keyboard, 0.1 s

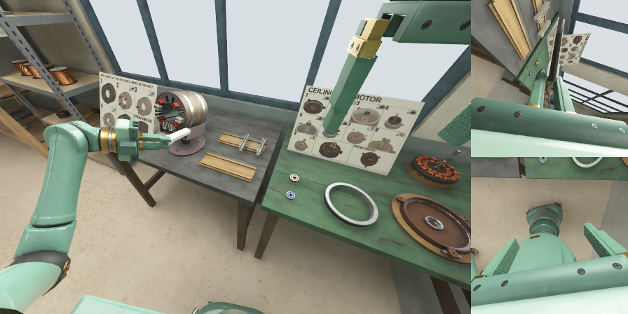R 167 93 141, 0 100 0, 99 0 -16, 110. L -213 309 377, 86 35 36, 31 -94 16, 15. Base. Camera 530, 0 70 71, 100 0 0

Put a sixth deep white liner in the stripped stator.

L> a9 r8 w5 k2 q1 l3 x15
